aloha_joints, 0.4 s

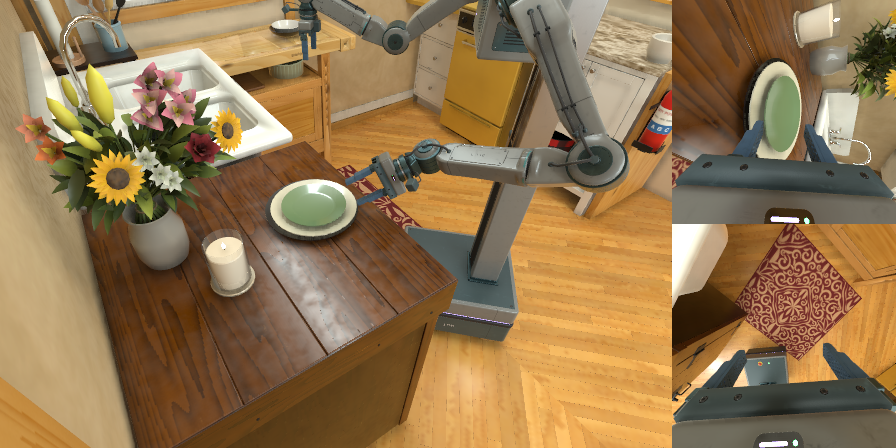R joints 48 0 67 0 -115 0, 724 -239 1084, 0 0 -100, 0 -100 0, 110. L joints -40 50 123 -29 -42 -19, 408 475 992, 84 28 -46, 49 -5 87, 58. Torso joints 916. Camera 277 1290 1646, 16 -71 -68, -98 -22 -1
[-0.694, 0.871, 2.148, -0.499, -0.739, -0.328, 0.53, 0.840, 0.000, 1.175, -0.001, -2.014, -0.001, 1.00, 0.916]

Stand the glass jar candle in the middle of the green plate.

[-0.581, 1.010, 2.117, -0.280, -0.889, -0.682, 0.83, 0.839, 0.001, 1.179, -0.001, -2.016, -0.001, 1.00, 0.916]
